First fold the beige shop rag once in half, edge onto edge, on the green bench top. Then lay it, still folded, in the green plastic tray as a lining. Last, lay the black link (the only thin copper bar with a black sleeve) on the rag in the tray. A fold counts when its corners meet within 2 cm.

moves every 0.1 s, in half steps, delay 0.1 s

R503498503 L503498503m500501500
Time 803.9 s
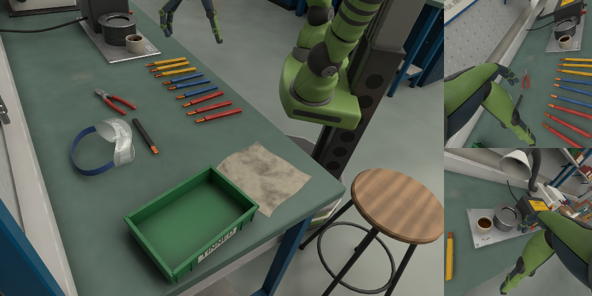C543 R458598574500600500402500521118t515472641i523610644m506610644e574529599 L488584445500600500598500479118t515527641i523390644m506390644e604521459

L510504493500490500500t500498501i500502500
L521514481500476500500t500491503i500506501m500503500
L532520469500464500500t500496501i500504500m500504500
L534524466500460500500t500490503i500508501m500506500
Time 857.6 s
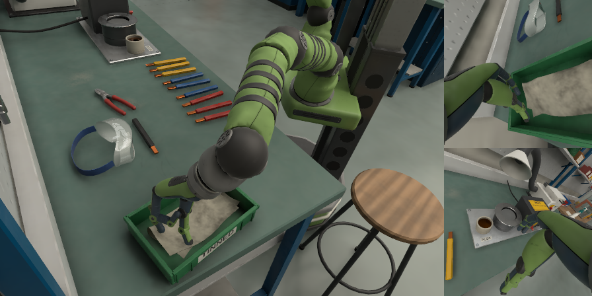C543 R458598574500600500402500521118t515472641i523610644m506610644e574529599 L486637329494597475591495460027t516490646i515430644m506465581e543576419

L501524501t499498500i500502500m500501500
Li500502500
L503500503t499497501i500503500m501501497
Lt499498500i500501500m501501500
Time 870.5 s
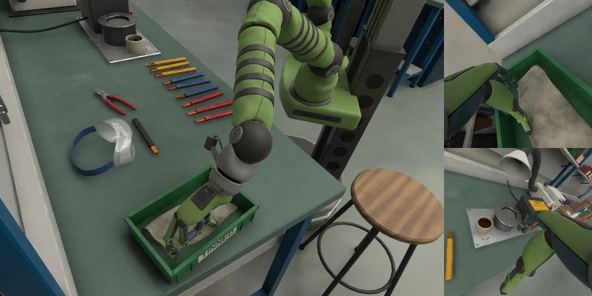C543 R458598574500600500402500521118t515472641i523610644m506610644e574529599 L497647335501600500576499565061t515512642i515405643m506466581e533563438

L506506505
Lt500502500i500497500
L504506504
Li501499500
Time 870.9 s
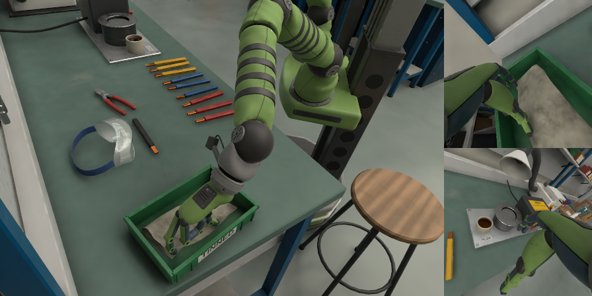C543 R458598574500600500402500521118t515472641i523610644m506610644e574529599 L497647336500600500576500565064t515514642i515402643m506466581e533562439

Lt500498500
Lt500488503i500511501m500500498
Lt500478506i500522500m500500496
Lt501469507i501530499m500500496
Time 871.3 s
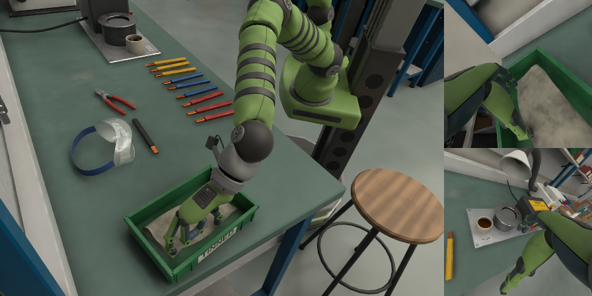C543 R458598574500600500402500521118t515472641i523610644m506610644e574529599 L498647336501600500576500565067t515516643i515401643m506466581e533562439

Lt501473503i501520498m500500496
Lt501480501i500507499m500500496
Lt501487499i500498500m500500496
Lt501493500i500494501m500500496
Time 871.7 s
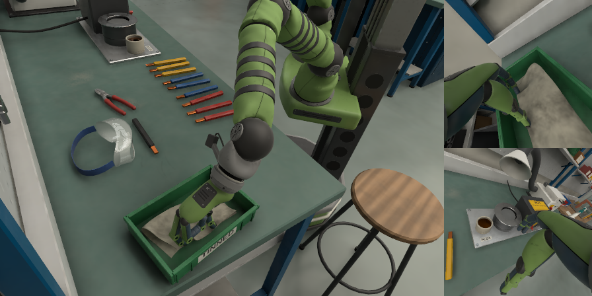C543 R458598574500600500402500521118t515472641i523610644m506610644e574529599 L498647336502600501576498565037t514499647i516429642m506466575e533563439

Lt501491501i500499501m501500496
Lt501492501i500499500m501500496
Lt501493501i500499500m500499498
Lm500499500
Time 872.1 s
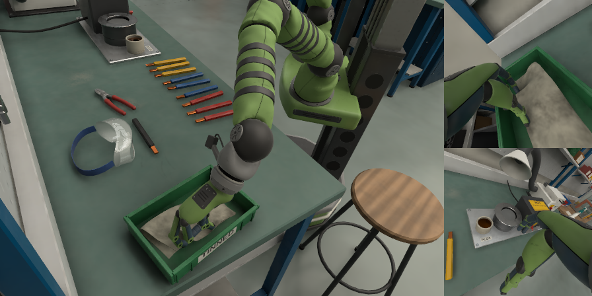C543 R458598574500600500402500521118t515472641i523610644m506610644e574529599 L498647336502600501576498565037t515497645i516425643m507465571e533563439

Lt500495501i499498501m500500502
Lm500501504
Lt500496501m500501504
Li500498500m500501504
Lm500501504
hold
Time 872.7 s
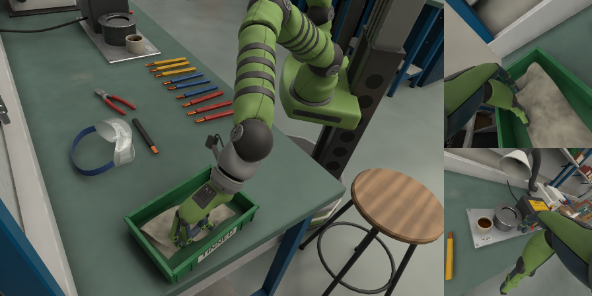C543 R458598574500600500402500521118t515472641i523610644m506610644e574529599 L498647336502600501576498565038t514498645i515423643m507466575e533563439

Lm500501503
Lt501496501
hold
Lm500501502
hold
L502500504
L502490504
L503480503m500500502
L501470501
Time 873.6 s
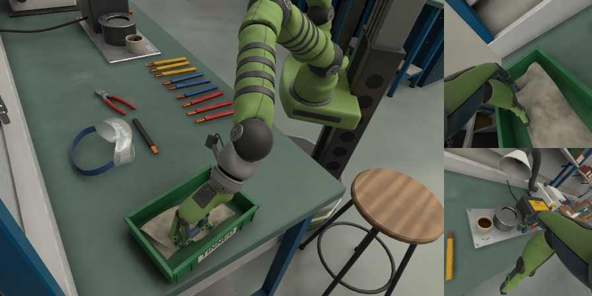C543 R458598574500600500402500521118t515472641i523610644m506610644e574529599 L498647336502600501576498565037t515497645i515422643m506466577e533562439

L503460503t499503499i500498500m500500503
L501456501t499509498i500493500
L501466501t499514497i500487500
Lt500514498i500486501
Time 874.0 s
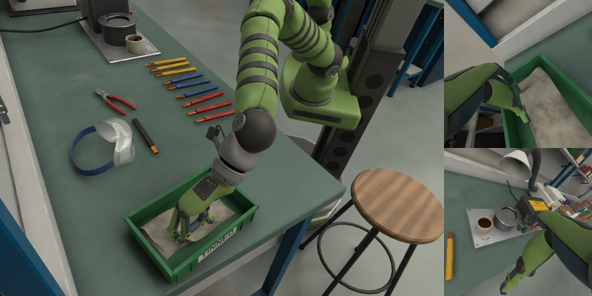C543 R458598574500600500402500521118t515472641i523610644m506610644e574529599 L498640336501600500576499565040t515498645i515420643m506466579e534559440

L503494503i500490500
Lt500505499
hold
L504488504
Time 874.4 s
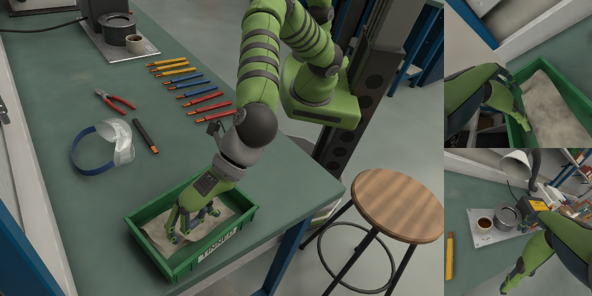C543 R458598574500600500402500521118t515472641i523610644m506610644e574529599 L498638336501600500576499565061t515512643i515406644m506466581e535559441

L509468508
L509450517501502499500t500498501i500502501
L505446527504510493500t500494502i500506501m500500499
L500452533509518487500t500496500i500504500m500501500
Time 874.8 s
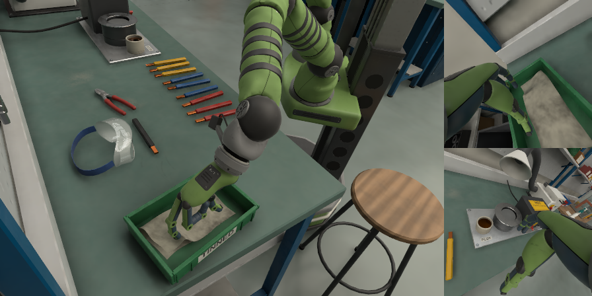C543 R458598574500600500402500521118t515472641i523610644m506610644e574529599 L499634337501600500576499564061t515512643i515406644m506466581e536556442

L494460536512526481500t500494502i500507500m500500499
L491464538514528480500t500502499i500500499m500500501
L489466541514528480500t500498500i500501500
L490466540512526481500t500496501i500506500m500500499
